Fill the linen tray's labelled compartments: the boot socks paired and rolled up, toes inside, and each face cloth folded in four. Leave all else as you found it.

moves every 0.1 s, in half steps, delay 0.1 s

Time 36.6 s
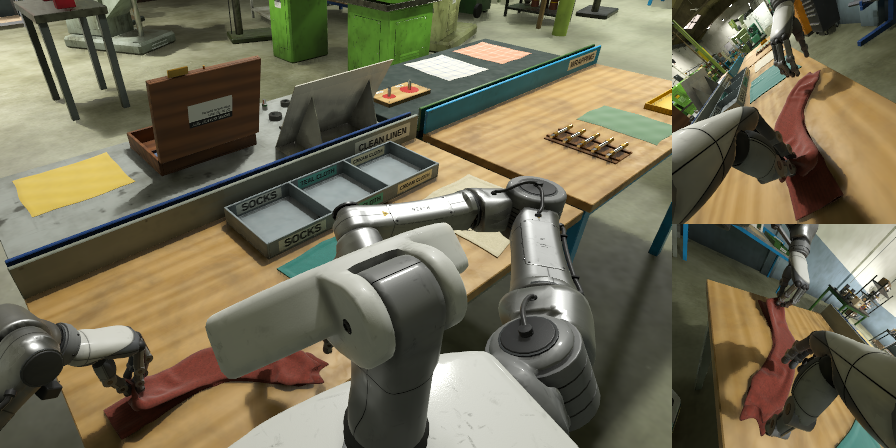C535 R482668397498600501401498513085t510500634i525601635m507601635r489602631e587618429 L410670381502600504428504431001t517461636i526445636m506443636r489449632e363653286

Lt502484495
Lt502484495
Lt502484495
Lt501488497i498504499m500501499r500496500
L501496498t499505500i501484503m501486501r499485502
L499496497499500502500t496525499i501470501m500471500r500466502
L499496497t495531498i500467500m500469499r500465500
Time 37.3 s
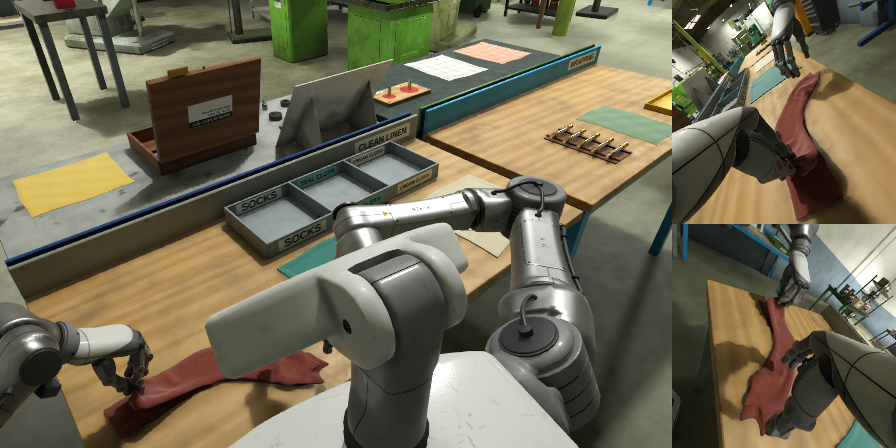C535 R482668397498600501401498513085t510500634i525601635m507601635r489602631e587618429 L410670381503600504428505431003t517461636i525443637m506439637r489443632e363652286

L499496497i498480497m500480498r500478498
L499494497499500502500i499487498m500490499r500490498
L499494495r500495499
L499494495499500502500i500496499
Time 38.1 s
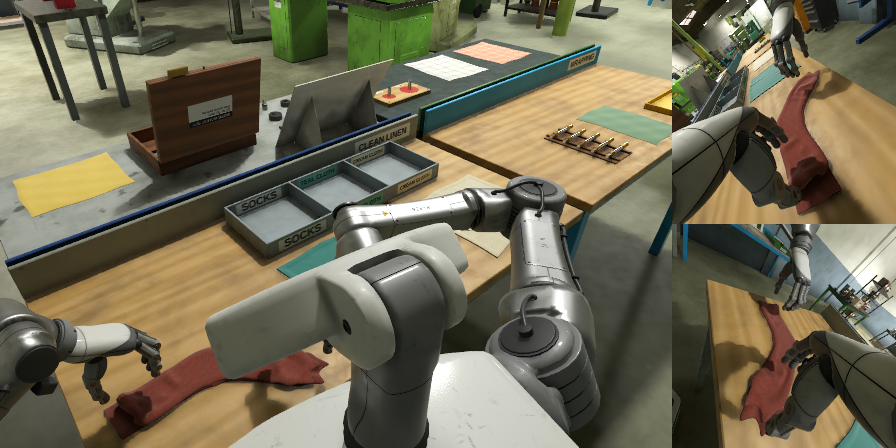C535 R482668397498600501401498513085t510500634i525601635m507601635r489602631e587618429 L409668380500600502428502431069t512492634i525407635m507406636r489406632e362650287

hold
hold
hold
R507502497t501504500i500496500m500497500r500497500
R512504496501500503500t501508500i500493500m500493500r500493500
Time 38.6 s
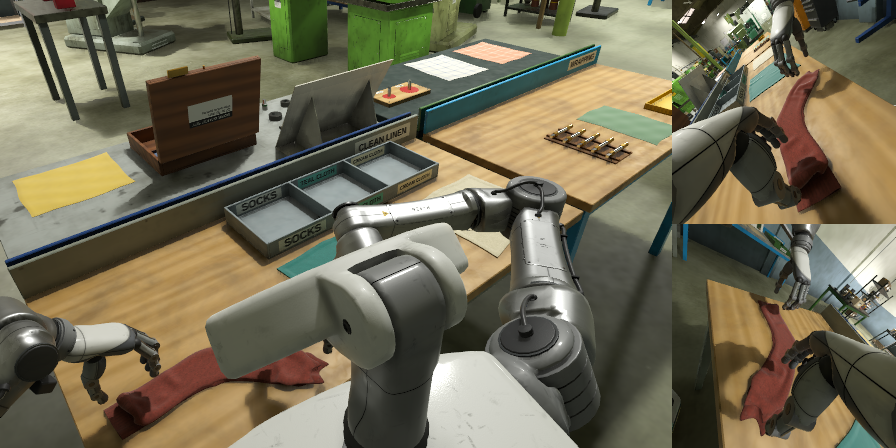C535 R482668397498600501401498513085t510500634i525601635m507601635r489602631e587618429 L409668380500600502428501431069t512492634i525407635m507406636r489406632e362650287

R515508495t502510500i500490500m500490500r500491500
R517510494500500504500t502511500i500490500m500489500r500490500
R517512494500502504500t502510500i500489500m500489500r500490500
R516514493501502505500t500505500i500497500m500499500r500494500
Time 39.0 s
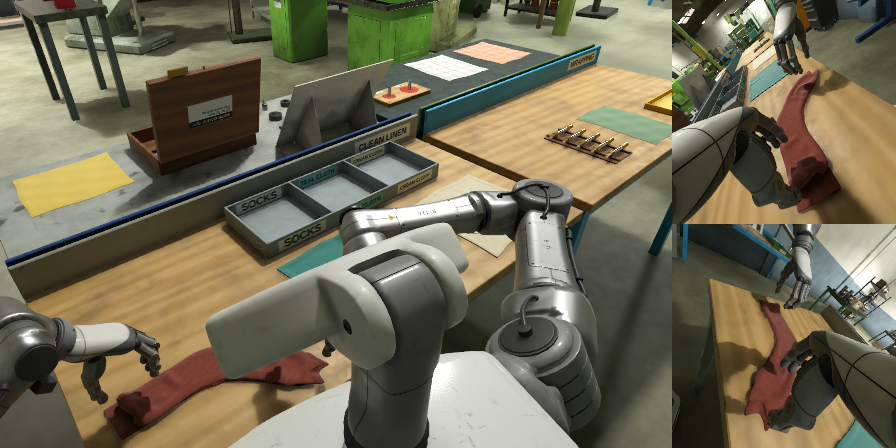C535 R485670396496600502401496513064t512511634i525591635m507591635r489592631e591619428 L409668380500600502428501431069t512492634i525407635m507406636r489406632e362650287

R512518496t501515498i500492499m500496499r500496500
R508522495501500503500t500500501i500498500m500497500
R504524498501500503500t500502500i500498500m500498500
R504528498t499495501i500501501m500499501
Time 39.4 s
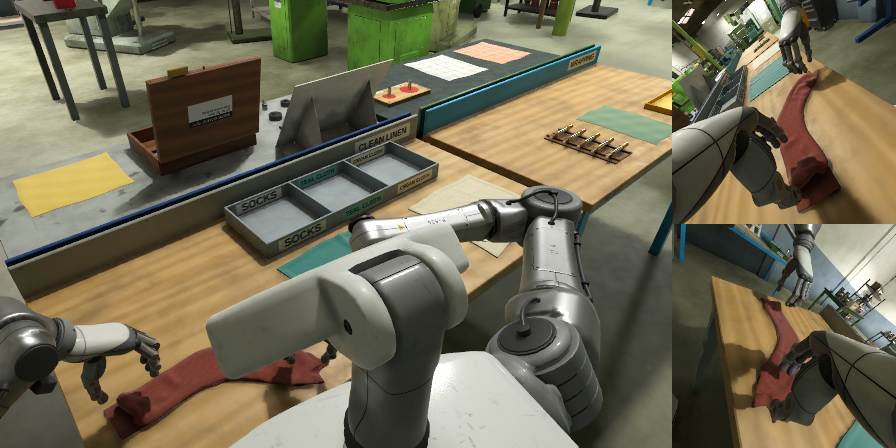C535 R487674395494600502401493514045t514523633i525582635m507585635r489585631e594622426 L409668380500600502428501431069t512492634i525407635m507406636r489406632e362650287

R503528499i500501500
R501526498499500502500m500499500
R501522498
R501520498
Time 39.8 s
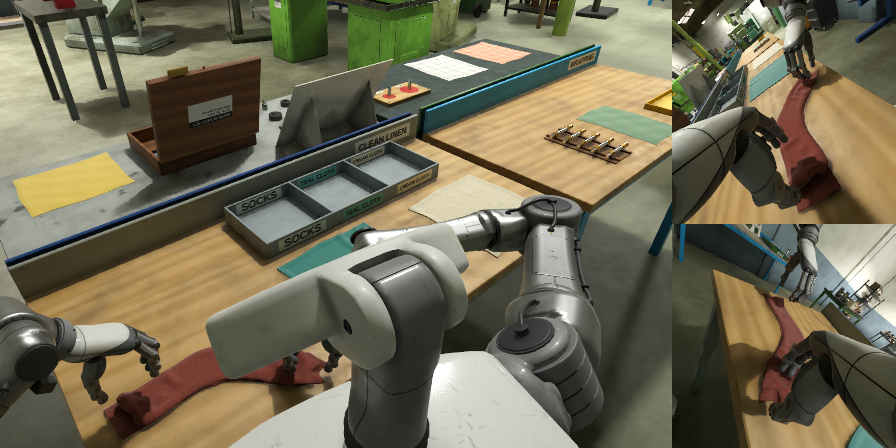C535 R487680395493600502401492514049t513518634i525584635m507584636r489585631e595626425 L409668380500600502428501431069t512492634i525407635m507406636r489406632e362650287

hold
hold
R500506500
hold
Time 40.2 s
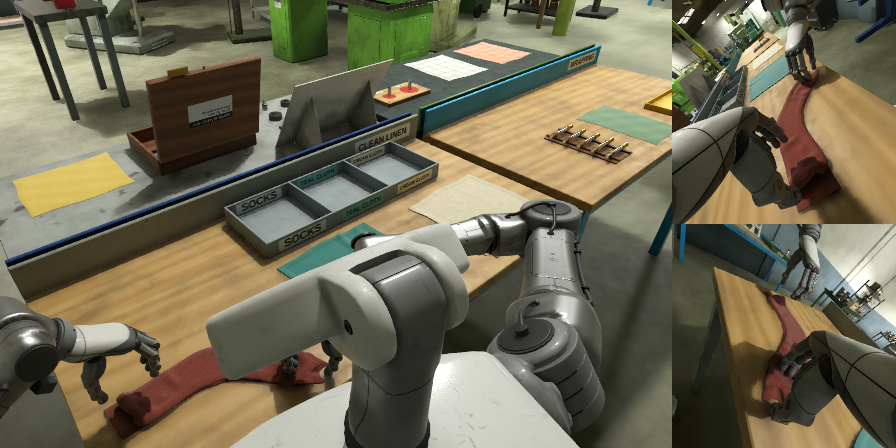C535 R487681395493600502401492514050t513518634i525584635m507583635r489585631e595627425 L409668380500600502428501431069t512492634i525407635m507406636r489406632e362650287

R500506500501502503500t500502500i500499500m500498500r500498500
R498506499501502505500t501505500i500496500m500495500r500495500
R493506500502500508500m500495500r500495500
R490506501t501505500i500495500m500495500r500495500
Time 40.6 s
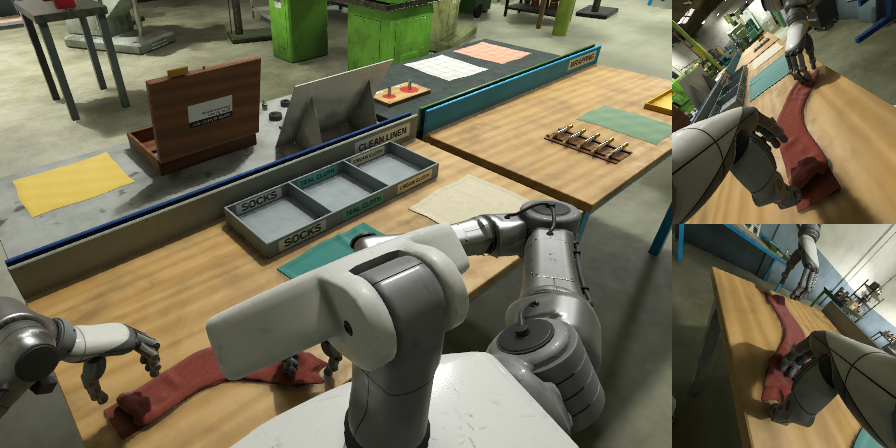C535 R487681395492600502401492514049t513517634i525582635m507581635r489583632e595628425 L409668380500600502428501431069t512492634i525407635m507406636r489406632e362650287

R489506503502500508500i500496500m500495500r500495500
R487506502501500510500i500496500m500495500r500495500
R488506500501500510500i500496500m500495500r500495500
R488506500501500510500i500496500m500495500r500495500
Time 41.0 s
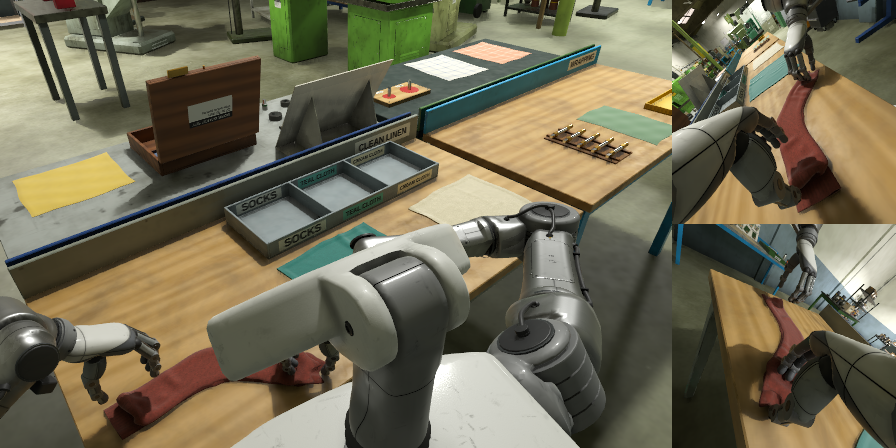C535 R485681395489599503402488514044t513516634i525577635m507574635r489576632e595629425 L409668380500600502428501431069t512492634i525407635m507406636r489406632e362650287

R488508500501500510500t501507500i500496500m500495500r500495500
R488508500501500510500t501507500i500496500m500495500r500494500
R490508501501500510500i500496500m500495500r500494500
R492510502t501508500i500496500m500495500r500494500
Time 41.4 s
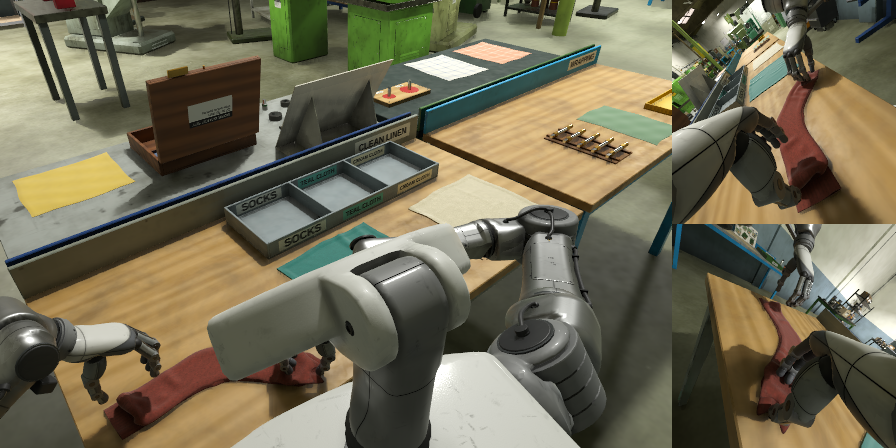C535 R482681396485599503402484514038t513516634i525572635m507568635r489569632e595630425 L409668380500600502428501431069t512492634i525407635m507406636r489406632e362650287

R495510501t501509500i500496500m500495500r500494500
Ri500496500m500495500r500494500
Rt502510500i500496500m500495500r500494500
Rt502510500i500495500m500494500r500494500
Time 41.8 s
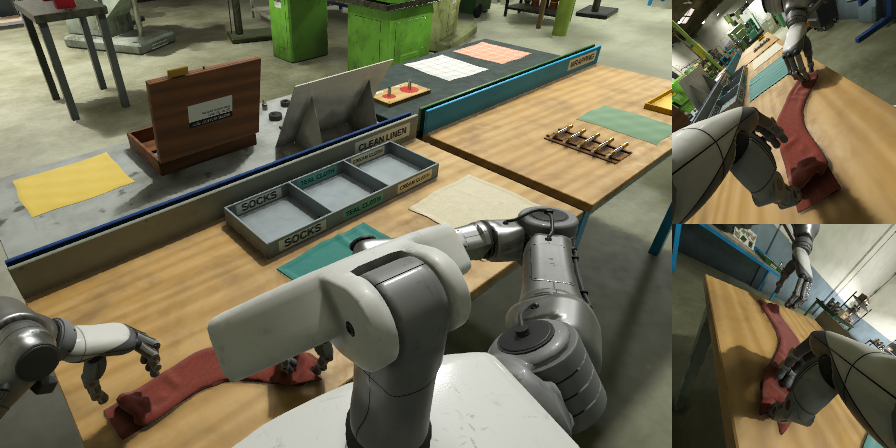C535 R482681396483598503402483514031t513517635i525567635m507562636r489561632e594631425 L409668380500600502428501431069t512492634i525407635m507406636r489406632e362650287

Rt502511500i500495500m500494500r500494500
Rt502510500i500495500m500494500r500494500
Rt502511499i500495500m500494499
Rt502511499i500495500
